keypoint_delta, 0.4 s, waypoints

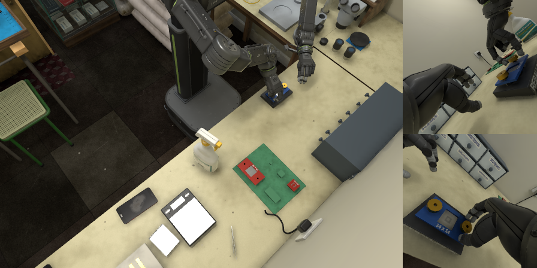R 311 1035 684, 0 100 0, 58 0 -81, 35, tips 12 15 104, 20 62 105, 4 63 105, -8 34 50, -18 33 44. L 440 1025 751, -5 71 -70, 5 71 71, 38, tips 13 -14 105, 20 -65 105, 5 -64 105, -8 -34 55, -18 -33 50. Base. Camera 1903, 0 90 43, 100 0 0

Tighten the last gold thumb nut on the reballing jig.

R500499498475501470527501533t501500500i500501500m501502500r500501502l500499505 L500500500500503502500497496t501500500i499500500r500500500l500500499 B500500500
